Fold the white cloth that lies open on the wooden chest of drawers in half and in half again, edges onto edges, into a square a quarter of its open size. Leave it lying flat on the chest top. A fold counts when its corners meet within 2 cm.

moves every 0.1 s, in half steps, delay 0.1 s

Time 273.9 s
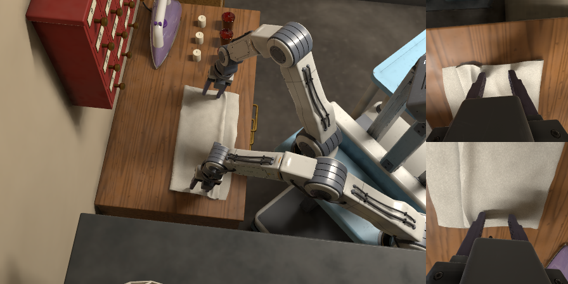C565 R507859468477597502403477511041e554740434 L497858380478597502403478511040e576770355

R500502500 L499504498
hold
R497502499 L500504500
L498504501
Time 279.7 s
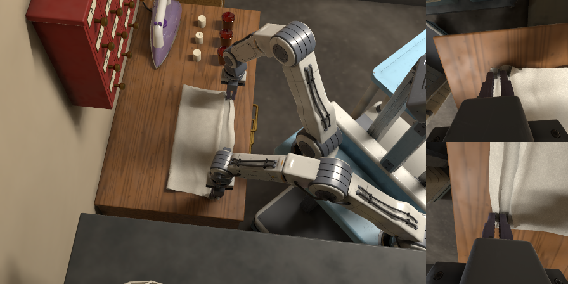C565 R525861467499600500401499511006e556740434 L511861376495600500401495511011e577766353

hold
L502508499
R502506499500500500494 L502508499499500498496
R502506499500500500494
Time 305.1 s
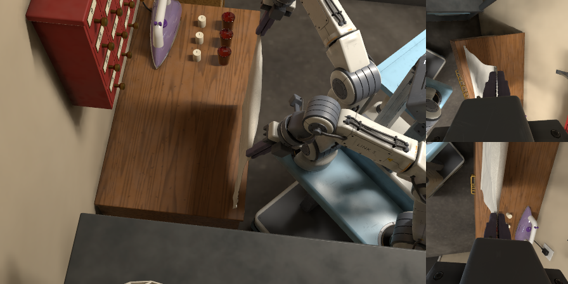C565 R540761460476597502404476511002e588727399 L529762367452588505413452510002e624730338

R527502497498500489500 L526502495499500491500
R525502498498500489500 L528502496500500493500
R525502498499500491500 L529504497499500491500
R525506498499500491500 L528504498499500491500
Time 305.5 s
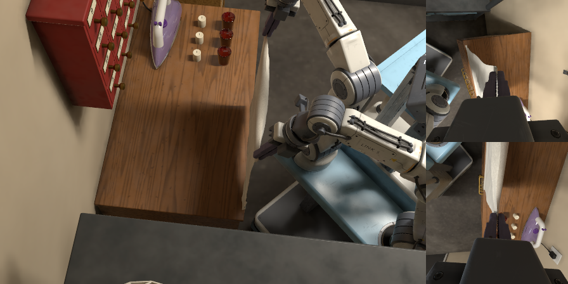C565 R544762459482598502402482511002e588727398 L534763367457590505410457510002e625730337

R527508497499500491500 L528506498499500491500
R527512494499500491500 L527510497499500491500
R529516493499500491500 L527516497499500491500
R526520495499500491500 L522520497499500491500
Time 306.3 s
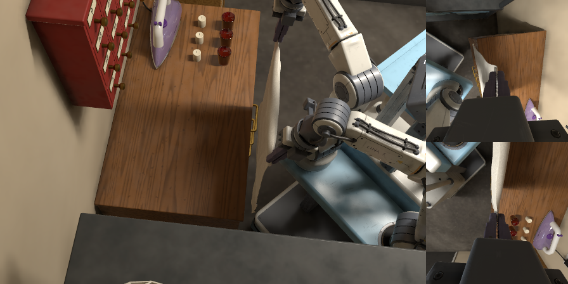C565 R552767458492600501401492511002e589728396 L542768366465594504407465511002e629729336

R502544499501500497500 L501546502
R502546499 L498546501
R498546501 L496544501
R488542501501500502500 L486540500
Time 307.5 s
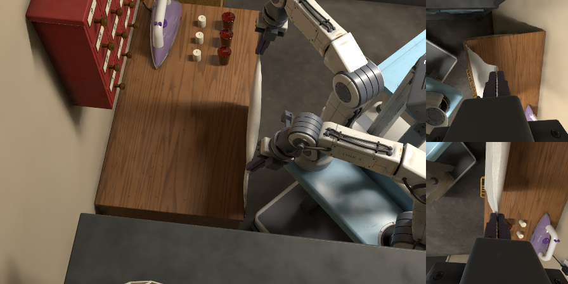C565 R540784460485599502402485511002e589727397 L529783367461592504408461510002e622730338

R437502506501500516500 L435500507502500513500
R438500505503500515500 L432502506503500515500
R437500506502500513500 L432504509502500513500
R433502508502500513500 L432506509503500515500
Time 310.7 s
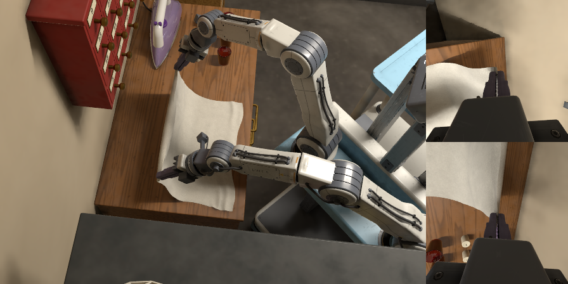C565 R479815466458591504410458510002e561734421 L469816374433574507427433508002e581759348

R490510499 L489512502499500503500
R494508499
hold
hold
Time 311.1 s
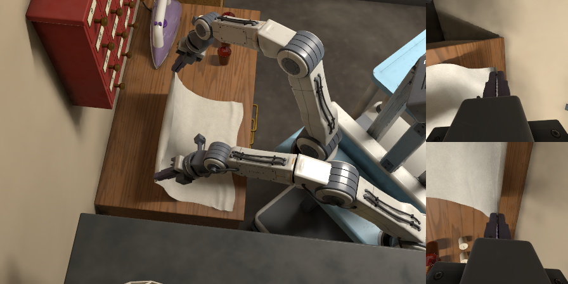C565 R477817466458590505410457510002e559734422 L467818374432573507427432508002e580761349

hold
hold
hold
hold
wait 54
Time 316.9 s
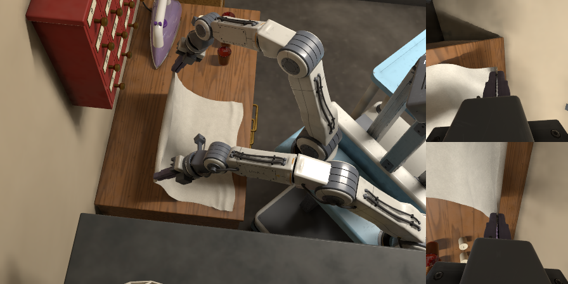C565 R477817466458590505410457510002e559734422 L467818374432573507428432508002e580761349

hold
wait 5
R504500499 L506500498501500497500
R509502496499500498500 L511500498
R517502496 L517500496499500496500
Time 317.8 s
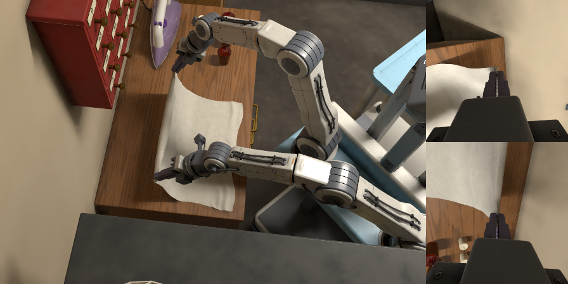C565 R477818466458590505410457510002e559734422 L467819374433573507427432508002e580761349

R521502496499500496500 L522500497498500494500
R526504495 L527500497500500493500
R530506495499500496500 L531504496499500491500
R533508495499500496500 L533508492499500491500
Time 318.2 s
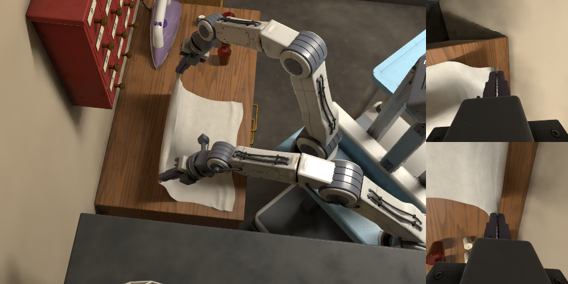C565 R481818465459591504409459510002e561734421 L471819374435576507425435509002e581759348

R533508495498500494500 L535510491498500489500
R537512495499500491500 L538512492498500487500
R539516493499500491500 L542512494498500487500
R543520493499500491500 L546516494499500484500
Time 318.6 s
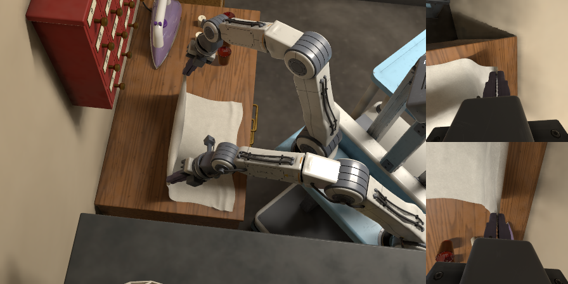C565 R487820465463593504408463510002e563733420 L477820372440580507421440509002e584756348

R545524492499500491500 L548522492498500482500
R548530490498500489500 L548530492498500482500
R551534490499500488500 L551538493497500481500
R554538491499500488500 L553540494498500479500
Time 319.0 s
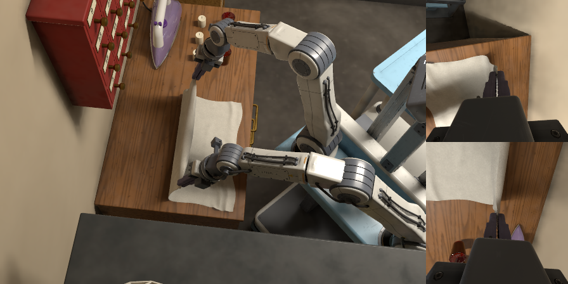C565 R495824463468595503406468510002e565732419 L485825371448585506415448510002e586753347

R554540491499500488500 L553538494497500478500
R553544489498500487500 L554540491497500478500
R553548489498500487500 L555542492497500478500
R554550491499500484500 L558550490498500475500
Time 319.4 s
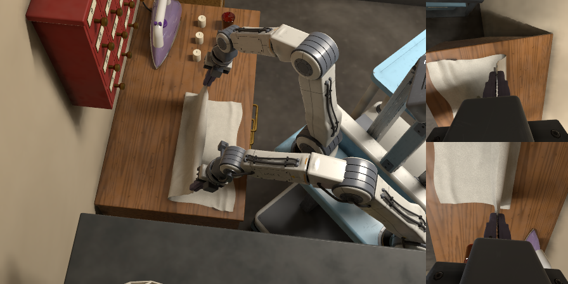C565 R504832461475597503404475511002e567731419 L494832370459591504409459510002e587752347

R555552492499500484500 L558552490497500473500
R556554494499500484500 L557556489497500473500
R554554495497500485500 L556554490497500473500
R551552493497500485500 L552552492498500475500
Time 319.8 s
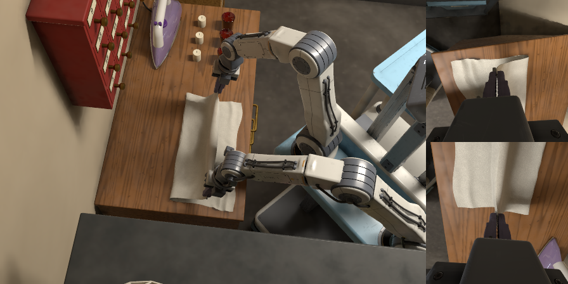C565 R513841460484599502402484511002e566732420 L504841368473596503404473511002e587752347

R546550494497500485500 L548550492496500476500
R546546494499500484500 L548546492496500476500
R546542494500500486500 L549542494497500478500
R544538495498500487500 L544538497498500479500
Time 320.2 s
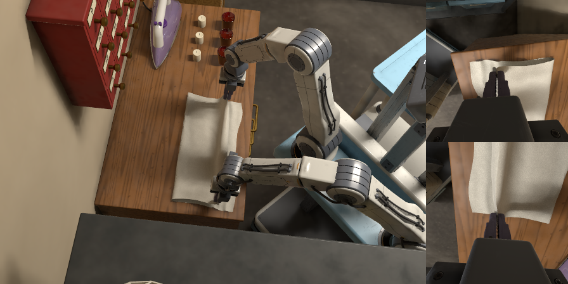C565 R522849459493600501401493511002e563733423 L513849367487599501401487511002e585755347

R540536495499500488500 L537538497498500482500
R529530497 L527534497498500487500
R518526498499500496500 L517528496499500491500
R509520499 L508522497
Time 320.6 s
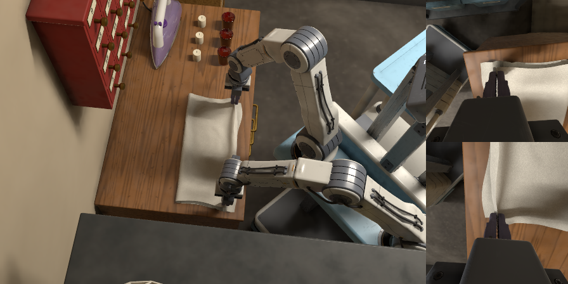C565 R528855459499600500401499511002e562735426 L519856367497600500401497511002e583757348

R502518499 L502518499499500496500
R502514499 L500514500
R500510500 L497510499
R500508500 L500508500
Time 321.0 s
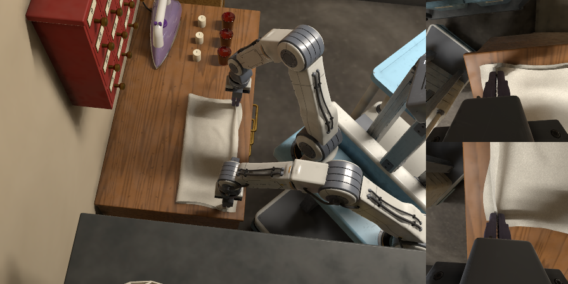C565 R529858458499600500401499511002e560736428 L519859366500600500401500511002e581759348

R500506500 L500508500
R500504500
hold
hold
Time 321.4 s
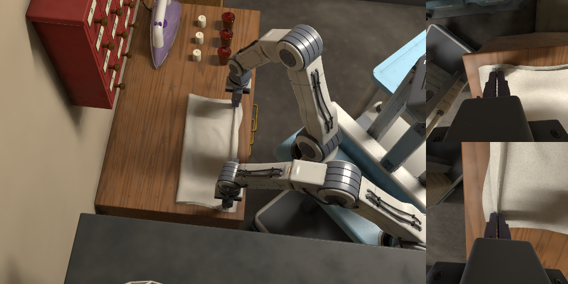C565 R528860458499600500401499511002e559736428 L519860366500600500401500511002e581760348

hold
L500500500
R500502500 L500502500
R500504500 L500504500
R500506500 L500506500
L500506500
R501504502 L500506500
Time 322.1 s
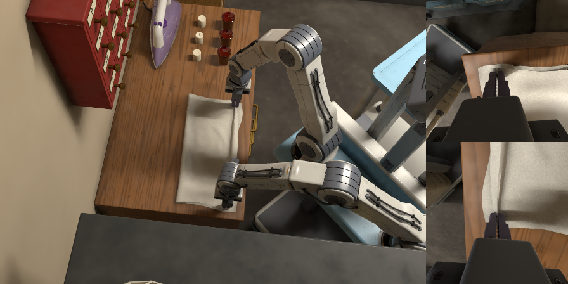C565 R528860458499600500401499511002e559736429 L519861366500600500401499511002e580760348

R501504502 L500506500
R500504500
R500504500500500500515 L502502499499500498514
R502502499500500500506 L504498499499500498506
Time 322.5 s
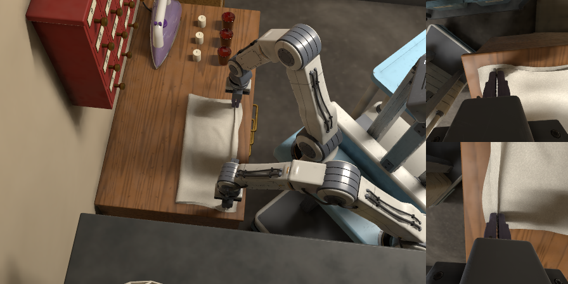C565 R529861459499600500401499511002e558737429 L519861366499600500401499511002e580760348

R504502499
R507500500 L507498500500500500504
R507500500500500500508 L506502498500500500508
R509500499 L506504498
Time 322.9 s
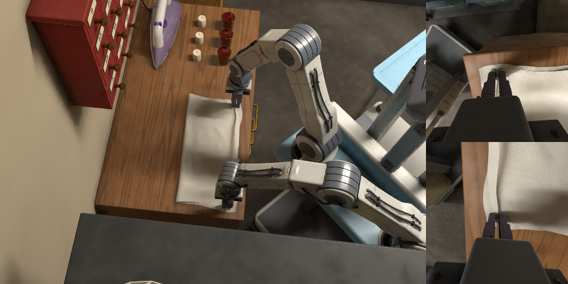C565 R529861459499600500401499511006e559737429 L520861366500600499401500511010e580760349

R506500498500500500505 L504506499500500500504
R506500498 L507506500
R506502498500500500504 L507506500500500500504
R506502498 L509506499
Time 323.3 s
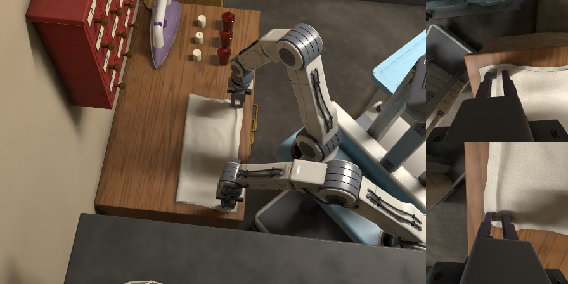C565 R530861458499600500401499511018e559736429 L520861366500600500401500511018e581759348

R506502498500500500504 L509506499502500499505
R506504498 L509504499
hold
R504502499
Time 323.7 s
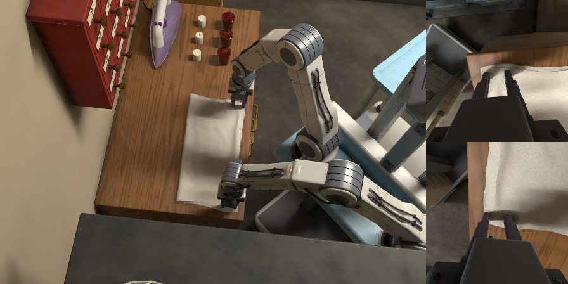C565 R531861458499600500401499511026e560736429 L521861366500600500401500511026e581759348

hold
hold
hold
R500498500 L503500501
R502494499500502500500 L503496501499502498500
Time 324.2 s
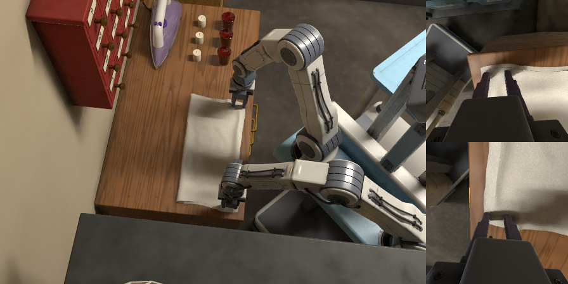C565 R532861458499600500401499511026e560736429 L522861366500600500401500511026e582758348

R499488498500504500500 L503490501500504500500
R499482498500506500504 L501482502500506500500
R500478500500508500500 L501478502500508500500
R501478502500510500500 L501480502500508500505
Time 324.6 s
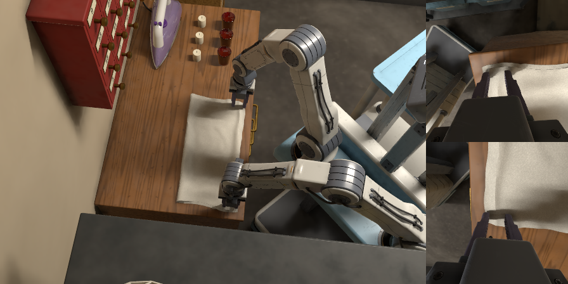C565 R532859458499600500401499513030e561735428 L522859366500600500401500514026e582758348

R501478502500512500500 L502480503500510500500
R499480503500514500500 L502478506500514500500
R498480504500516500500 L501478509500516500500
R498482504499518498500 L501478512500520500500
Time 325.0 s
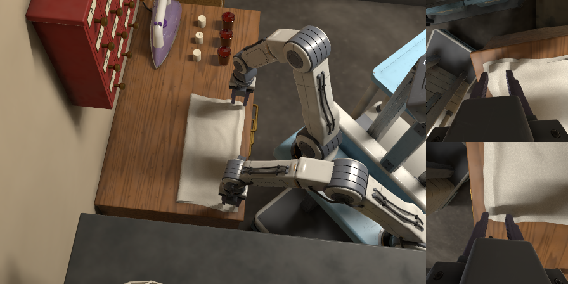C565 R532855458499600500402499521030e563734426 L522855367500600500402500520031e583756348

R496482508500522500500 L501480516500522500500
R492480510500526500505 L501478523500526500500
R487480513500532500500 L503478529500532500500
R483480514500536500500 L505478533500536500505
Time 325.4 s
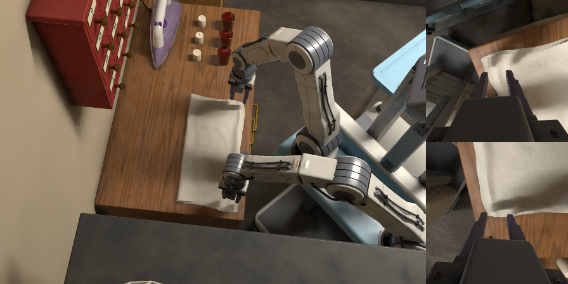C565 R530852460499600500406499534035e564733424 L522852370500600500406500534031e585755349

R481480518500538500500 L504480538500538500500
R479482519500542500500 L503480541500542500500
R478484522500544500500 L504482545500544500500
R477486520499546498504 L503484548500546500500
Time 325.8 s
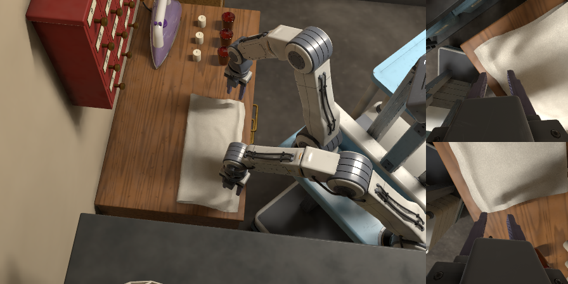C565 R527849463499600500417499555035e564733425 L523848377500600500417500555036e586755352

R477488520500544500500 L503488548500544500500
R478492517500544500500 L501490549500544500500
R479494516500542500497 L504494545500542500500
R482496512500542500500 L504498543500542500500
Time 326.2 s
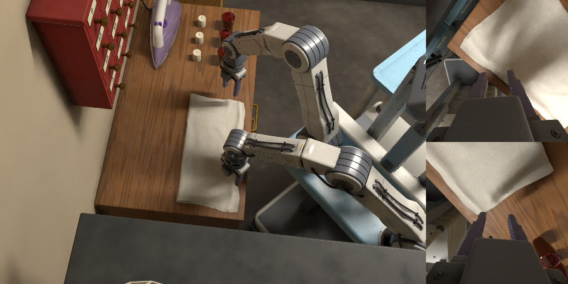C565 R523847466500600500434499575039e562734426 L523846385500600500434500575036e586757356

R482498512500540500500 L504500538500540500500
R483500511500540500500 L504502538500540500500
R484500513500538500500 L504500538500538500500
R484500513500536500500 L505500537500538500500
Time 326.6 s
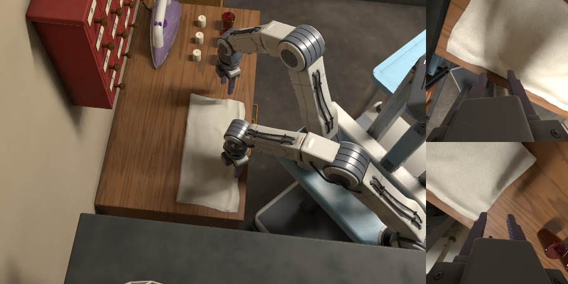C565 R520846468500600500454500589036e560736428 L524846392500600500454500589036e586759359

R484500513500536500500 L505500537500536500500
R485500510498534501500 L504500536500534500500
R484498508498534501500 L503498534500532500500
R486498507500532500500 L504498531500532500500
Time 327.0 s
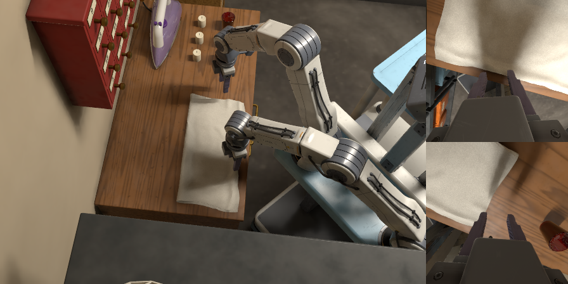C565 R517846470500600500474500597036e558737429 L525846399500600500475500597036e586761363

R486500504500530500500 L503500529500530500500
R489500505500528500500 L504500531500528500500
R491500504500526500500 L504500528500526500500
R491502504500524500500 L502502525500524500500
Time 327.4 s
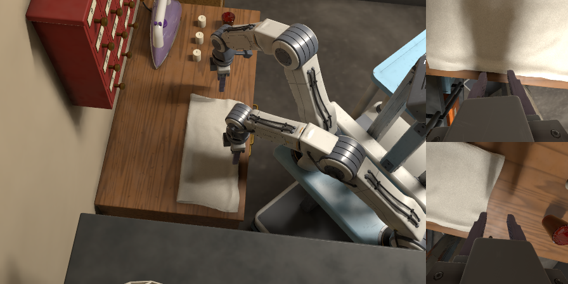C565 R515846471500600500492500600036e557738430 L525846404500600500492500600036e586763366

R491502504500522500500 L503502522502522499500
R492500503500520500500 L503502519502520499500
R494500502500518500500 L504500517500518500500
R496500501500514500500 L503500512500516500500
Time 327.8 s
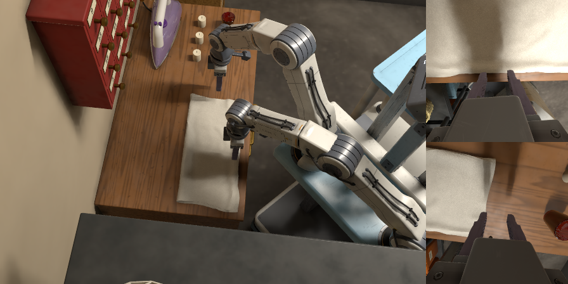C565 R514846472500600500506500600036e556738431 L526846408500600500505500600036e585765368

R497502502500510500500
R498500501
L501500502
hold
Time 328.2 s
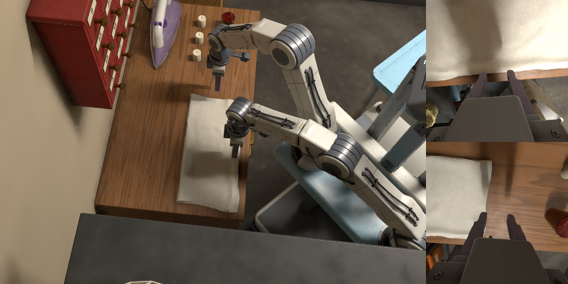C565 R513847472500600500511500599036e555739431 L526846409500600500511500599036e585766369

hold
L499506503
L502514506
L502524511
L503528512
